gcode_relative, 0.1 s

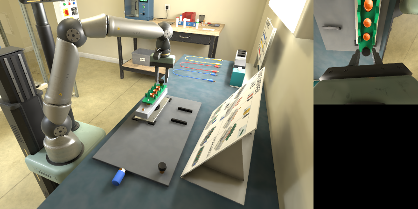R 365 373 125, 0 0 -100, -99 -14 0, 36. Camera 662 -438 529, -31 78 -54, 92 38 2

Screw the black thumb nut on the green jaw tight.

G91 G1 X0.0 Y0.0 Z0.0 A0.0 B0.0 C12.0 S35.8
